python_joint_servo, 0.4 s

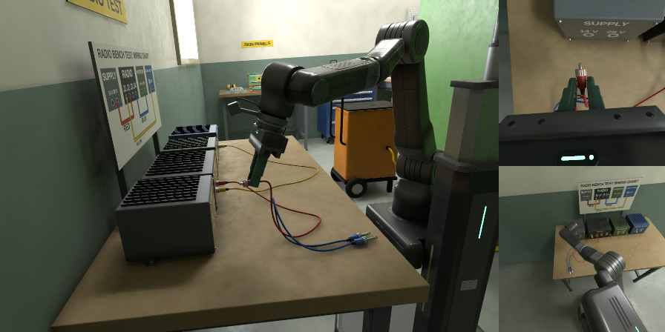R joints -124 35 59 -10 68 30, -208 581 153, -4 34 -94, 99 11 0, 15. Torso joints 326. Base. Camera -857 632 414, 94 -6 -33, -9 -99 -6
arm.servo_j([-2.158, 0.609, 1.030, -0.168, 1.191, 0.516])
arm.gripper.move(0.015)
torso.move(0.326)
base.move(0.000, 0.000, 0.000)

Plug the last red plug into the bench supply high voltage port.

arm.servo_j([-2.090, 0.608, 1.125, -0.177, 1.102, 0.543])
arm.gripper.move(0.000)
